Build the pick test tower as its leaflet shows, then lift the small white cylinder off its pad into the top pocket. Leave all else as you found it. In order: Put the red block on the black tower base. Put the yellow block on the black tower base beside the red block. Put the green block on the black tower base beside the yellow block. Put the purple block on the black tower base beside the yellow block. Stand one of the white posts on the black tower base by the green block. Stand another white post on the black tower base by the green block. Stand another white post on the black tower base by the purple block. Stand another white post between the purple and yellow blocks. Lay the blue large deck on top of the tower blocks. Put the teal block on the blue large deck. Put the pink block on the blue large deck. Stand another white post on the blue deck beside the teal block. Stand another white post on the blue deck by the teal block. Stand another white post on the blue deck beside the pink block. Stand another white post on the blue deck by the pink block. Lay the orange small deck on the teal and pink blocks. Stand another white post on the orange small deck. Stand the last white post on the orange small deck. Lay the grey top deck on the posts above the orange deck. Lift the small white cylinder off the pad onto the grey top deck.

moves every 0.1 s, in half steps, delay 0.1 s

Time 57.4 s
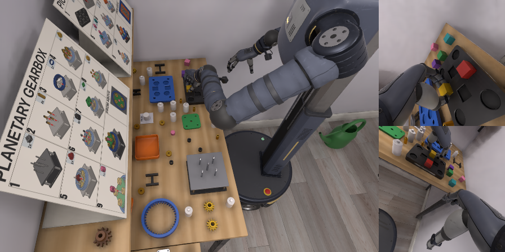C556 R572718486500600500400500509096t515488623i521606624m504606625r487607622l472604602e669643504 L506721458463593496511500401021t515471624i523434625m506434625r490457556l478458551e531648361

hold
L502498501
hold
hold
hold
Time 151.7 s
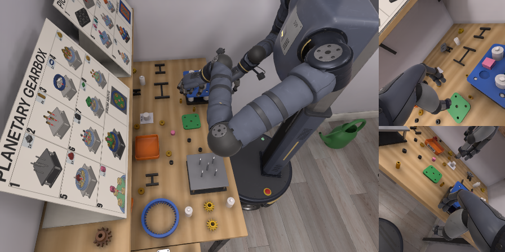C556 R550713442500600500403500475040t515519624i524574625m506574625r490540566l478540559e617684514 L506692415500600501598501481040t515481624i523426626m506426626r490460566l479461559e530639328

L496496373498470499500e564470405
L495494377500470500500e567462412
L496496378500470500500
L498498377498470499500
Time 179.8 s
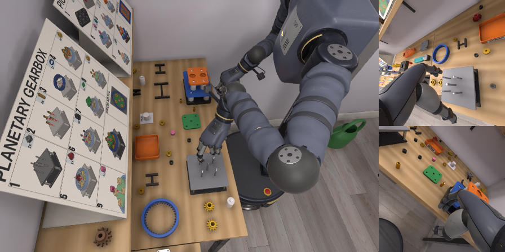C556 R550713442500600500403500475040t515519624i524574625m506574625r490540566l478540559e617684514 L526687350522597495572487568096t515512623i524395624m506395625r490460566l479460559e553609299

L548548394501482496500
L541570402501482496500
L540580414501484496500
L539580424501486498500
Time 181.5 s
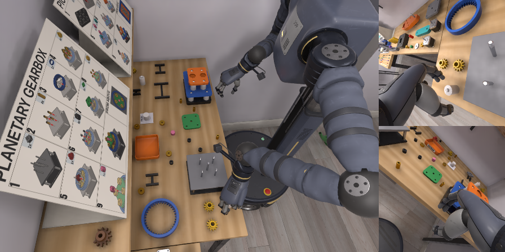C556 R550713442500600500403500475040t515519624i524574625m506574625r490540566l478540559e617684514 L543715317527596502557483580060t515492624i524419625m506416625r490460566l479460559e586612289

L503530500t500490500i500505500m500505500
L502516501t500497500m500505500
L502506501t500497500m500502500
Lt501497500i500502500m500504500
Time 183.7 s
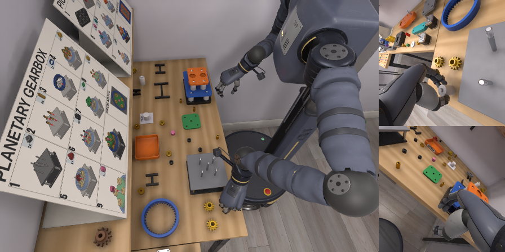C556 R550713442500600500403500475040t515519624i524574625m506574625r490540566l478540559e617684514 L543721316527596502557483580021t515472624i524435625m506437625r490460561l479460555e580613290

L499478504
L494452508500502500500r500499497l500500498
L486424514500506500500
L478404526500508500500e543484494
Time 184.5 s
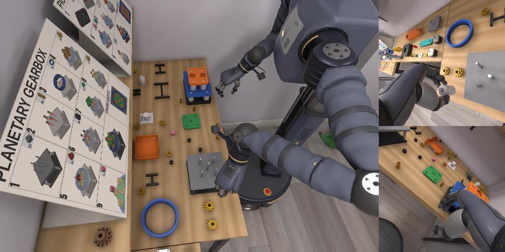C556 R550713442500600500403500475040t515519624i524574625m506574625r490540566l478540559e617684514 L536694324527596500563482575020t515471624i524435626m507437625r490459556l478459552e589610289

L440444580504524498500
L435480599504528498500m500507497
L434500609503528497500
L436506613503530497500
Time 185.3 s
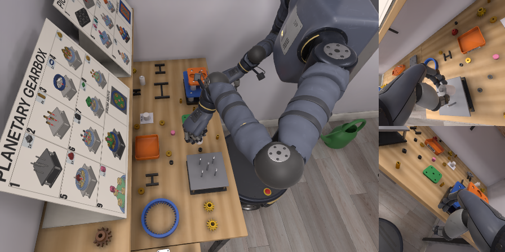C556 R550713442500600500403500475040t515519624i524574625m506574625r490540566l478540559e617684514 L512683366528596494587477545019t515471624i525435625m506438625r490457556l478458551e545613305

L473502625504532498500t502486496m500505498e414504592
L480500626504532498500t502488497i498508498e424504596
L494502624504530498500t501489497i498507498m500504498
L502506621504530498500t501488497i498508498
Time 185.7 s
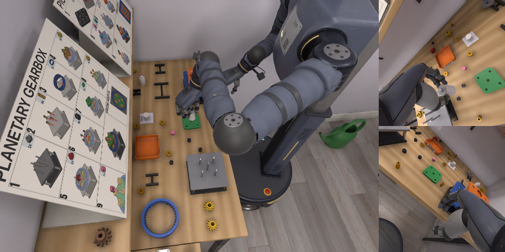C556 R550713442500600500403500475040t515519624i524574625m506574625r490540566l478540559e617684514 L506683393528595489594475522020t515471624i524435625m506437625r490457556l478458551e526615325

L506506622503532497500t501486496i498509498m500505498
L511504623503532497500t502485496m500506498e460508602
L516500622503530497500t502483495i498510497m500507497e468504606
L522498619503528497500e476504605
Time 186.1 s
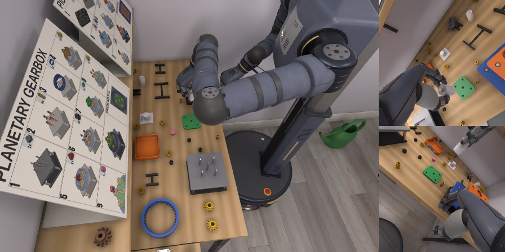C556 R550713442500600500403500475040t515519624i524574625m506574625r490540566l478540559e617684514 L507684422527595483596472497020t515471624i524435626m506437625r490457556l478458551e513617353

L531498616503528497500t501486496i499509497m500506498e485508604
L540500615503528497500t501488497i499508498m500505499e492506605
L543510608501526498500
L539520594501522498500m500505498
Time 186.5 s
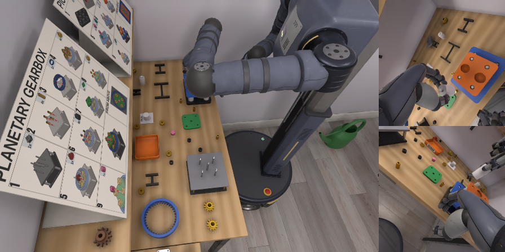C556 R550713442500600500403500475040t515519624i524574625m506574625r490540566l478540559e617684514 L514684447526594478592469477020t515471624i524435626m506437625r490457556l478458551e512619375

L529528565501516498500t502486496i498509497m500506497
L516530534503510500500t502484496i498510497m500507497
L507520511t502486496i498509497m500506497
L502508501t501489497i499508498m500504498
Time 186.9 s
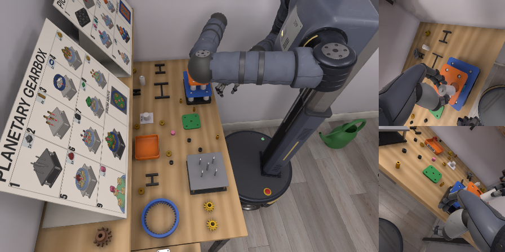C556 R550713442500600500403500475040t515519624i524574625m506574625r490540566l478540559e617684514 L520690459524594476589469467020t515471624i524435625m506438625r490457556l478458551e513623384

hold
hold
L500500500510498503500
L500504500517498504500
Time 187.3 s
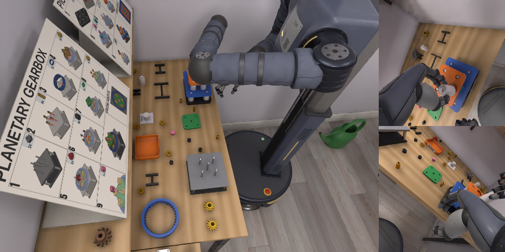C556 R550713442500600500403500475040t515519624i524574625m506574625r490540566l478540559e617684514 L520691460524594477589470467020t515471624i524435626m506437625r490457556l478458551e513624383

L500510500513498503500
L500514500
L497512503501500506500
L497506503500500510500
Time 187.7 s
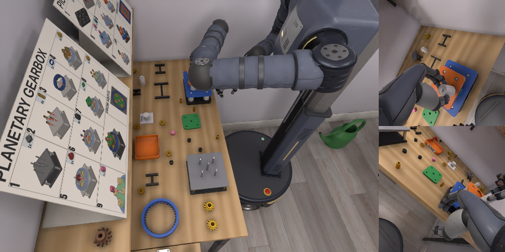C556 R550713442500600500403500475040t515519624i524574625m506574625r490540566l478540559e617684514 L520693460522596485590474466020t515471624i524435626m506437625r490457556l478458551e513626381

L506506502498500519500e501492521
L514508499495500525500
L513506500498500519500
Lt502487497
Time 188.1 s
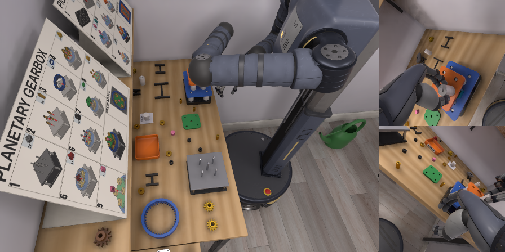C556 R550713442500600500403500475040t515519624i524574625m506574625r490540566l478540559e617685514 L521694460508598483593487466020t515472624i524436626m506438624r490457556l478458551e514625385

Lt502485496i498509497m500505498
Lt502484495
Lt502487497i499507498
Lt501496499i500502499m500501499
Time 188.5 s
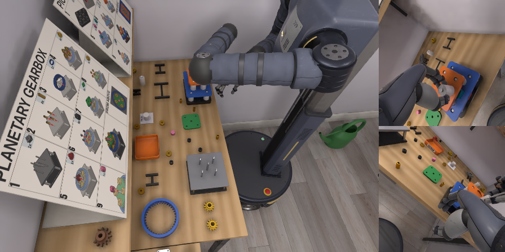C556 R550713442500600500403500475040t515519624i524574625m506574625r490540566l478540559e617685514 L521694460506598483593488466020t515471624i524436625m506438624r490457556l478458551e514625386

Lt500501500i500499500m500499500
L500500497t500502500i500498500m500498500
Lt500503500i500497500m500497500
L500500500t500504500i500496500m500495500
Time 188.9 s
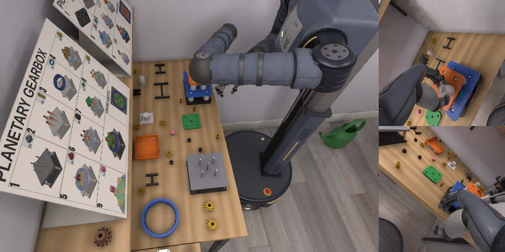C556 R550713442500600500403500475040t515519624i524574625m506574625r490540566l478540559e617685514 L521694460507598483593488466024t515474624i524433625m506435624r490457556l478458551e514625385

Lt500507500i500492500m500491501r500500503l501502502
L500500500i499494500r500501504l501503503
Lr500502507l500501504
Lr499501504l500501503
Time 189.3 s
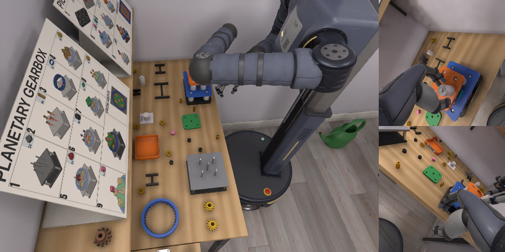C556 R550713442500600500403500475040t515519624i524574625m506574625r490540566l478540559e617685514 L521694460507598483593488466039t514480624i524426625m506427625r491459560l479461554e514625385

L500500500r499500504
Lr500500502l500500502
L500498503m501500500r500500502l500500502
Lr500500502
L499494502l500500502
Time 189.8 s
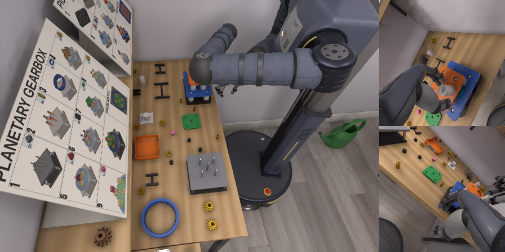C556 R550713442500600500403500475040t515519624i524574625m506574625r490540566l478540559e617685514 L521694461507598483593488466039t515481624i523426625m506427625r490459564l478461557e514625386

L499480502r500501501
L498462499r500501501l501500502
L492448478502506501500
R500496500 L481448454503514503500e486458435
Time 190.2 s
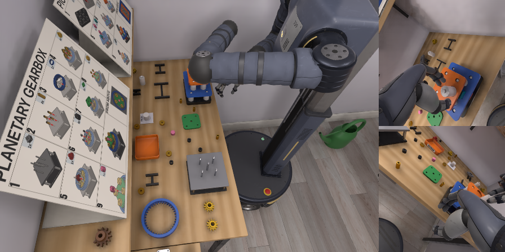C556 R550713442500600500403500475040t515519624i524574625m506574625r490540566l478540559e617685514 L520689460507598484593488465039t515481624i523426625m507427625r490460566l479461559e513621383

R492478501 L466474425506522502500e489466393
R479454504498502499500 L454506405509528502500e501484364
R462428508496506499500 L448528396512530502500e516496348
R445410514494510498500 L450534397513530500500
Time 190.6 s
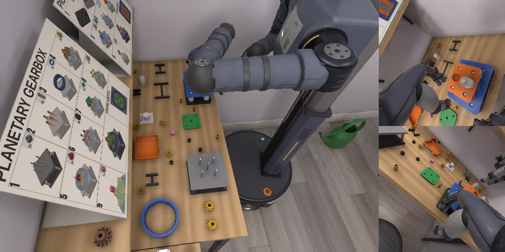C556 R548708443500600499403500475040t515519624i524574625m506574625r490540566l478540559e614685513 L513684446502599487587492452039t515481624i523426625m507427625r490460566l479461560e512617364

R427412520491512498500 L451532395510530500500
R411424523491514498500 L451530395510530500500
R398442527491518498500 L451534403510528500500e556488391
R388456532488518498500 L453538415508524499500e545488426
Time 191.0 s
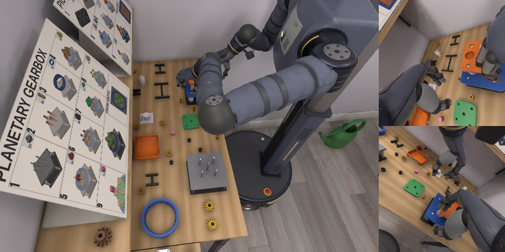C556 R530688447501600492401500486040t515519624i524574625m506574625r490540566l478540559e593688504 L501692422500600496572497431039t515481624i523426625m507427625r490460566l479461560e523616328

R386474536487518500500 L466536441507518498500e531492453
R389492538487520500500 L478530467504510498500e515498479
R391514538487520500500 L493518486
R391532538487520503500 L500506497500502500500
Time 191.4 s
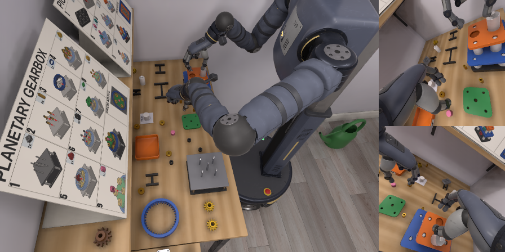C556 R506684454501598483400501500040t515519624i524574625m506574625r490540566l478540559e580686501 L494700410500600500564500423039t515481624i523426625m507427625r490460566l479461560e528615322

R391542535487520503500e471488507
R394546532487520503500e464480519
R392548533489520504500e463482511
R392550533489520504500e460482498
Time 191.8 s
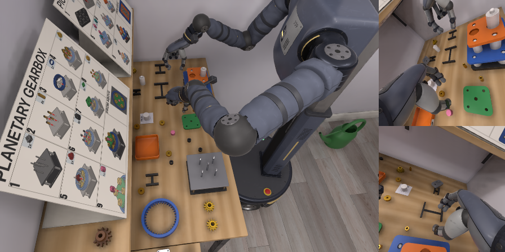C556 R485691460498597474401501512040t515519624i524574625m506574625r490540566l478540559e574683503 L495700410500600500563500423039t515481624i523426625m507427625r490460566l479461560e528615322

R394546532488520505500e452476508
R395544533488520505500e450470508
R400548534491518505500e448466507
R408550528491516505500e450466495
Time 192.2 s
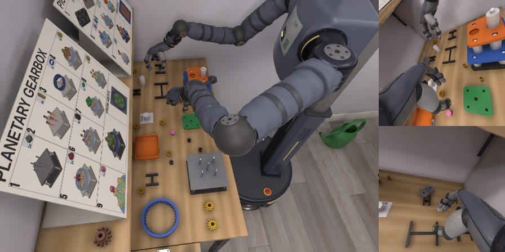C556 R462701467492594466403501526040t515519624i524574625m506574625r490540566l478540559e563677503 L495700410500600500563500423039t515481624i523426625m507427625r490460566l479461560e528615322

R432548520493512505500e461474497
R457540511496508505500e474480500
R481524508e489490504
R496510505
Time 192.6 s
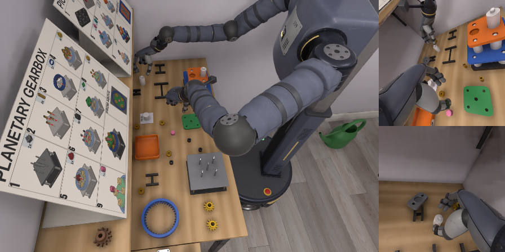C556 R446710471487591461406501534040t515519624i524574625m506574625r490540566l478540559e554671503 L494700410500600500563500423039t515481624i523426625m507427625r490460566l479461560e528615322

hold
hold
R500524500t500504500i500497500m500496500
R499544502500502500500t500505500i500496500m500495500
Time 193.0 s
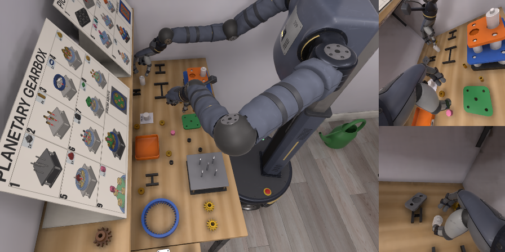C556 R445712472486591462406500534040t515519624i524574625m506574625r490540566l478540559e553671503 L495700410500600500563500423039t515481624i523426625m507427625r490460566l479461560e528615322

R500546500t500505500m500495500
R500532500t500504500i500496500m500495500
R501518498t500504500m500495500
Rt500504500i500497500m500495500
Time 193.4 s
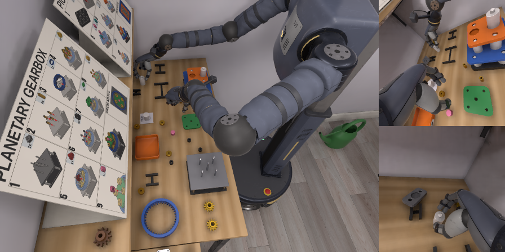C556 R445720472486591462406500535029t515525624i524570625m506568625r490540566l478540559e554671501 L495700410500600500563500423039t515481624i523426625m507427625r490460566l479461560e528615322

Rt500504500i500497500m500495500
Rt500499500i500497501m501500500
Rt500499500i500496501m500501500
R500498500i500496500
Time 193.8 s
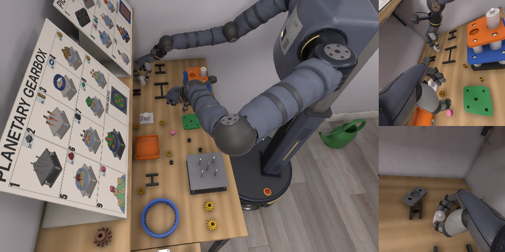C556 R445721472486591462406500535024t515526625i524566626m507565626r490540566l478540559e554672501 L495700410500600500563500423039t515481624i523426625m507427625r490460566l479461560e528615322

R504480498i500493500
R513458497501502498500t500505499i500497499m500498499
R539438493500510497500t501511497i499496498m500495498r500501498l501500499
R570428487501518496500t501516496i499495498m500493498r500500497l501500497
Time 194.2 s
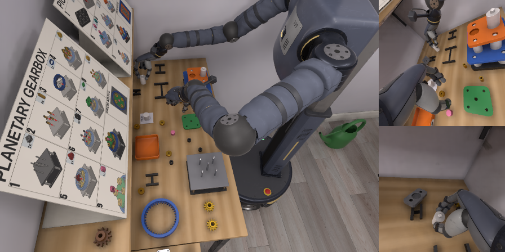C556 R447716472486591462407500536024t515525625i524562626m506565625r490540566l478540559e555672502 L495700410500600500563500423039t515481624i523426625m507427625r490460566l479461560e528615322

R593428481501522493500t502515496i499493498m500494498r500500497
R604436474499526492500t502516496i499491498m500493498r500500497e550530502
R614442474500528490500t502517496i498490497m499492497r500500497l500500498
R620446480500528490500r500500497l500500498
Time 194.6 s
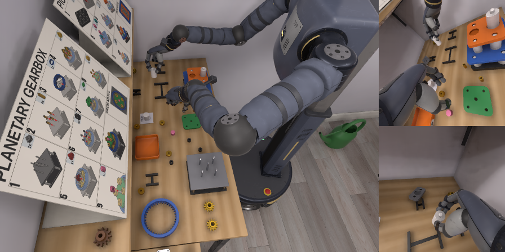C556 R468700467483592465415504553020t515528624i524563626m507564625r490540562l479540556e568680503 L495700410500600500563500423039t515481624i523426625m507427625r490460566l479461560e528615322

R623446479498526490500r500500497l500501498
R620448477498526490500m500493497r500500497l501501498e531514494
R617464477498526490500e524508502
R610484479498526490500t502517495r500501498l500501498e531512494
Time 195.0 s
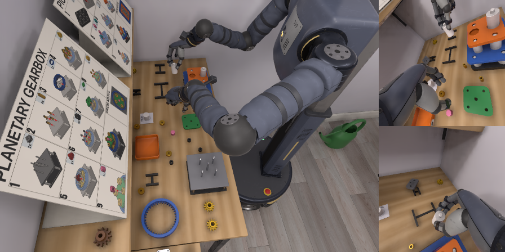C556 R493688463481593468428509569020t515528624i524563626m506563625r490540559l479541553e577684502 L495700410500600500563500423039t515481624i523426625m507427625r490460566l479461560e528615322

R580508485499518492500
R546522491499510494500
R519518495t501514496i499492497m500494498r499501499l500501499
Rt501511497i499493498m500496498
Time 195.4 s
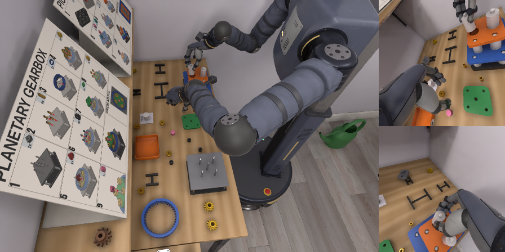C556 R508690460481593469437513577020t515528624i524563626m506563625r491541557l479541552e583687501 L495700410500600500563500423039t515481624i523426625m507427625r490460566l479461560e528615322

Rr499501499
Rt501512497r500501499
R500502500500500497500
R500504500504500493500
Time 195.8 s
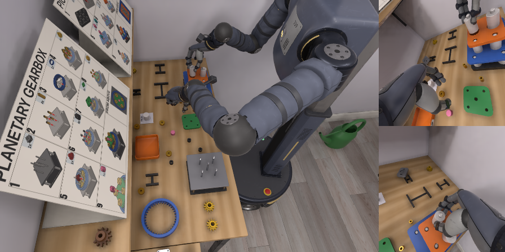C556 R508690460482593469437514577020t515528624i524563626m506564625r490542556l478542551e583687500 L495700410500600500563500423039t515481624i523426625m507427625r490460566l479461560e528615322

R497504500506498489500
R498508499
R500512500
R499510502500500503500
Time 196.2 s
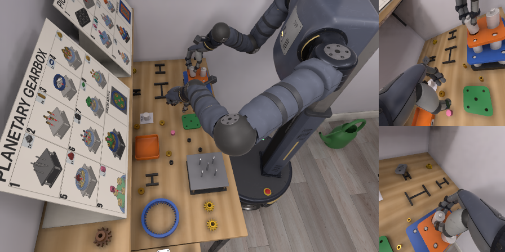C556 R508692460487595471437515577020t515528624i524563626m506564625r490542556l478542551e582686500 L494700410500600500563500423039t515481624i523426625m507427625r490460566l479461560e528615322

R496506502504500508500
R504510498509500518500t501513497r500501500
R512510495509500523500t501512497
R511506496506500518500
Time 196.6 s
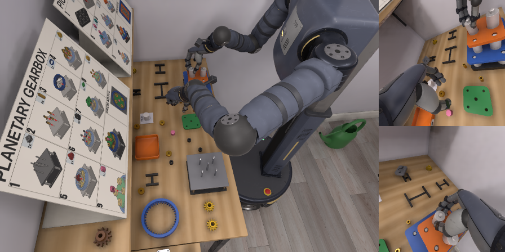C556 R508694460478594475436506577020t515528624i524563626m506563624r490543556l478542551e586687502 L495700410500600500563500423039t515481624i523426625m507427625r490460566l479461560e528615322

Rt501515496i499492497m500495498
Rt501516495i498491497m500494498
Rt501517495m500493498
R501504498t501513497i499493498m500495499 L500496500500498500500
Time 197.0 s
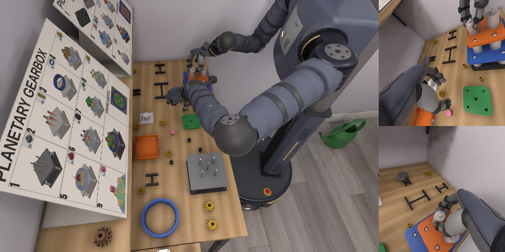C556 R509694459473593476436501577020t515528624i524563625m506563624r490543556l478542551e587687503 L495700410500600500563500423039t515481624i523426625m507427625r490460566l479461560e528615322

Rt500504499i500498499m500498499 L507478498500492500500
R500502500t500499500i500501500m500501500 L515458494500482500500
Rt500498500i500502500m500502500 L526438487500466500500
Rt500497500i500503500m500504500 L535426482500454500500
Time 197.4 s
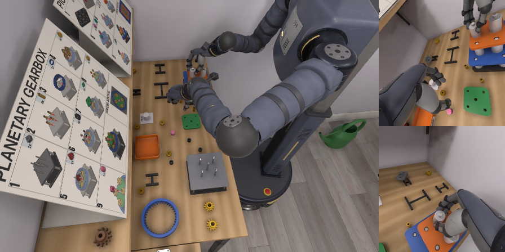C556 R509694460473593477436501577023t515526624i524564625m506564624r490543556l478542551e587687503 L497693409500600500571500429039t515481624i523426625m507427625r490460566l479461560e530614318

R500498500t500496500i500504500m500504500 L539426478500448500500e514482483
R502494501t500493500i500509500m500508500r500498503l501498503 L537434476500450500500
R502478501t500495500r500497504l500499503 L527454483500460500500
R500460500501498498500m500504501r500498506l500499504e471500494 L519476490498474499500
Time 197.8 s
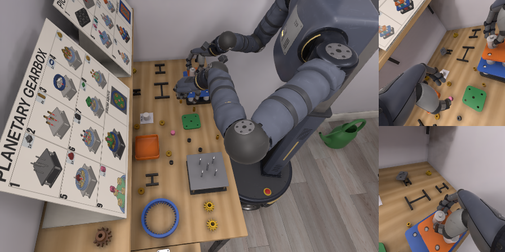C556 R509694459473593476436501577032t515522624i524569625m506569625r490543557l478542552e587687503 L504680405500600501590501456039t515481624i523426625m507427625r490460566l479461560e533611315

R502444504508486494500l500499502e453492503 L509492495498486499500
R504440514513472487500l501497504
R505448519518462484500r500500502l501498503e469494487
R505460522524456483500r500500502e507516425
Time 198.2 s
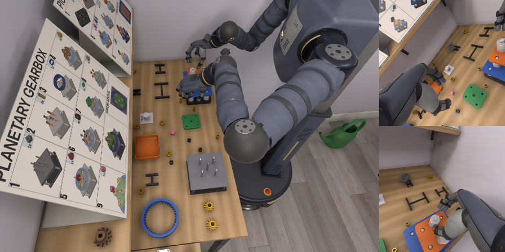C556 R510682462482596480426500567039t515519624i524574625m506573626r490540563l479539557e578685502 L506677404500600500595500468039t515481624i523426625m507427625r490460566l479461560e532611316

R508472522527454483500r500500502l500500501e521522401
R509482520527456486500r500500502l500500501e517514416
R507492516523466491500e507506457
R503498513515476494500e501500493
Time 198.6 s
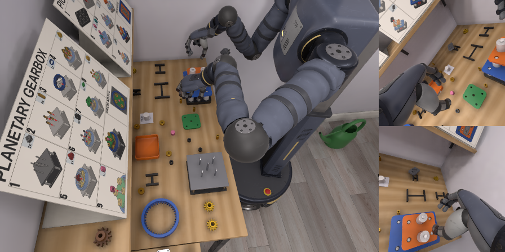C556 R512676466498600494408500540039t515519624i524574625m506573626r490540565l479538559e581688486 L506677403500600500595500468039t515481624i523426625m507427625r490460566l479461560e532611316

R501502508508486496500l500501501
hold
hold
hold
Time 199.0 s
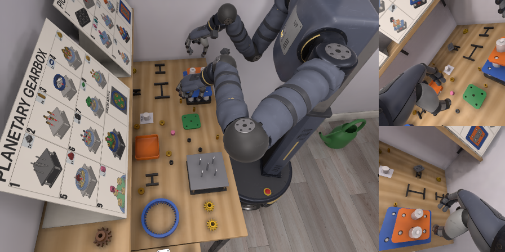C556 R512677468500600500405500532039t515519624i524574625m506573626r490540566l478539560e581688487 L506677404500600500595500468039t515481624i523426625m507427625r490460566l479461560e532611316

hold
B501500507
B503500521
L501500498 B505500539
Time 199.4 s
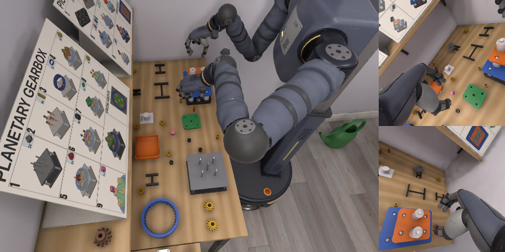C556 R512677467500600500405500531039t515519624i524574625m506573626r490540566l478539560e579688486 L506677402500600500595500469039t515481624i523426625m507427625r490460566l479461560e534611314

B506500552
R499500494 B508500562
L501500496 B509501568
B509501570
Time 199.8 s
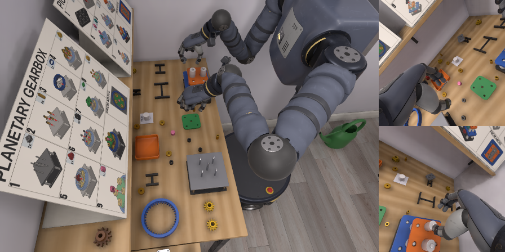C556 R505677452500600500402500518039t515519624i524574625m506573626r490540566l478539560e570688481 L508677387500600500598500482039t515481624i523426625m507427625r490460566l479461560e547611305

R500498500 B508501567
B507501560
B506500549
L500500503 B504500535
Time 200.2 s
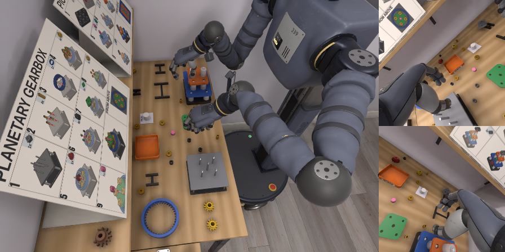C556 R498676429500600500400500498039t515519624i524574625m506573626r490540566l478539560e556688470 L514677366500600500600500502039t515481624i523426625m507427625r490460566l479461560e569611293

B502500520
R499500504
R501500506 L499498504
hold
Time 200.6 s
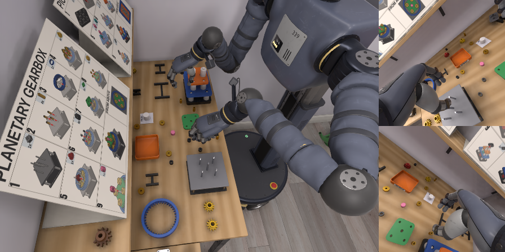C556 R497676421500600500400500491039t515519624i524574625m506573626r490540566l478539560e552688466 L518677360500600500600500509039t515481624i523426625m507427625r490460566l479461560e577611290

hold
hold
hold
R500510500e500510500 L500510500e500510500
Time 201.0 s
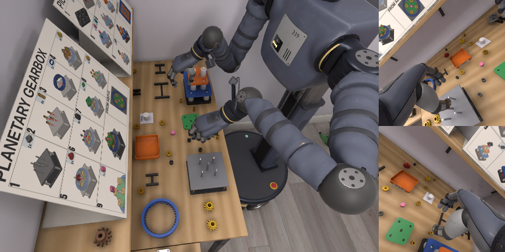C556 R497676421500600500400500491039t515519624i524574625m506573626r490540566l478539560e552688466 L517677360500600500600500509039t515481624i523426625m507427625r490460566l479461560e577611290

R500526500e500526500 L500526500e500526500
R500542500e502540501 L502542501e500540500
R500546500e503544503 L500546500e500546500
R500544500e502542501 L500544500e500544500
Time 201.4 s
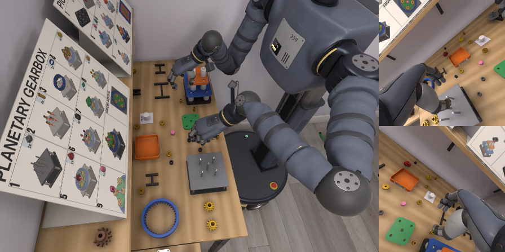C556 R497683421500600500400500491039t515519624i524574625m506573626r490540566l478539560e552695467 L518683360500600500600500509039t515481624i523426625m507427625r490460566l479461560e577619290

R502534501e495540496 L500534500e500536500
R502518501e495524496 Le500520500
L500502500
L500500500
